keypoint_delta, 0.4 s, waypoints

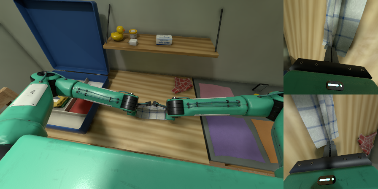R 166 596 335, 7 90 44, 14 -44 89, 2. L -43 598 364, 8 90 44, -13 45 -89, 2. Base. Head 9 52. Camera 646, 0 79 62, 100 0 0

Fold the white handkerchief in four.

R497517476510466558508463545 L497516476508466558506463545 B500500500 E499500
